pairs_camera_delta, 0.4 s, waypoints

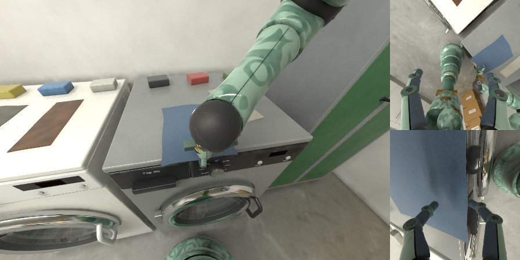R 12 57 332, -8 36 93, 14 93 -35, 41, tips 0 -29 97, 0 23 98. L -248 -180 11, 0 73 68, 57 -56 60, 83, tips 0 50 96, 0 -49 97. Head -55 43. Camera 283, 0 -73 -68

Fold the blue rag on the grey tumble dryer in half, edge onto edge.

R: position x=-3 y=-1 z=+22 rotation rx=+3.4 ry=-0.3 rz=+0.2 grip=+7 thumb thumb_x=+0 thumb_y=+0 thumb_z=-1 index index_x=+0 index_y=+6 index_z=-1 | L: position x=+0 y=+0 z=+0 rotation rx=+0.1 ry=+0.0 rz=+0.0
